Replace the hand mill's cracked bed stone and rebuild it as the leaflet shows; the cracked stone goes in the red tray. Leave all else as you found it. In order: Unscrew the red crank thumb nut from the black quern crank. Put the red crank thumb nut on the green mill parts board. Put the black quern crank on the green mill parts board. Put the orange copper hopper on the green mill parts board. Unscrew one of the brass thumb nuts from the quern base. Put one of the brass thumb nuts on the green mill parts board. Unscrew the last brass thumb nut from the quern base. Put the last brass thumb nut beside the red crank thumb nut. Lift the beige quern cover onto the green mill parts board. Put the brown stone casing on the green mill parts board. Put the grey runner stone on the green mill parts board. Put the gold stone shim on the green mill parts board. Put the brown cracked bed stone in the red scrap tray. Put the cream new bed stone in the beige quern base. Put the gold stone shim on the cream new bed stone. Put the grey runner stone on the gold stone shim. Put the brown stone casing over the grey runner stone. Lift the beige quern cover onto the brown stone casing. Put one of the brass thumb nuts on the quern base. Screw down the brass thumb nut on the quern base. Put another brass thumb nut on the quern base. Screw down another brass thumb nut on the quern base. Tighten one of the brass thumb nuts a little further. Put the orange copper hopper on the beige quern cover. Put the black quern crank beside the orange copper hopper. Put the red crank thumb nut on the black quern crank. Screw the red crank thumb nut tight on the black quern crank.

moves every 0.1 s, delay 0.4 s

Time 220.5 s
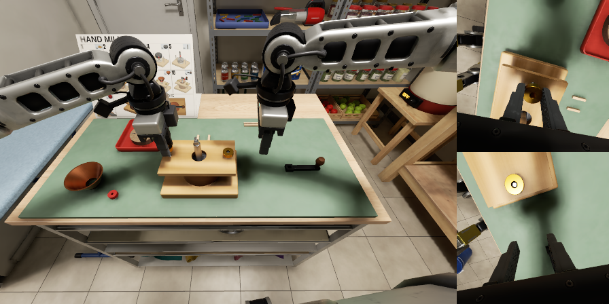C549 R523585329500600500489499599044e592521306 L461589329500600500496500600025e401542289 E492549

R503501500500488500500
R501500500
hold
hold
hold
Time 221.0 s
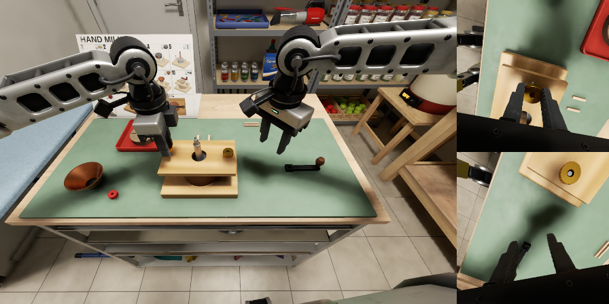C549 R528586329500600500430500572044e595522304 L461590329500600500496500600025e401542289 E492549

L500500500
L500502499
L500504499
L499505500
L499506501
L500506500
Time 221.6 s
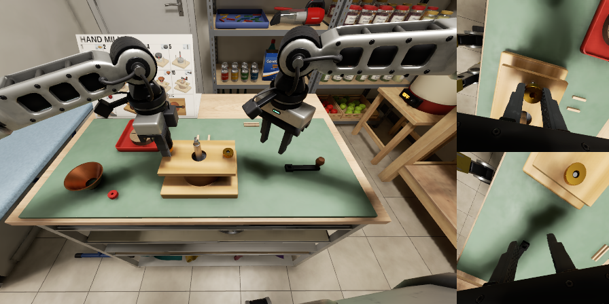C549 R528586329500600500430500571044e595522304 L461590329500600500496500600025e401543289 E492549

L500506500
L500505500
hold
hold
L500502500
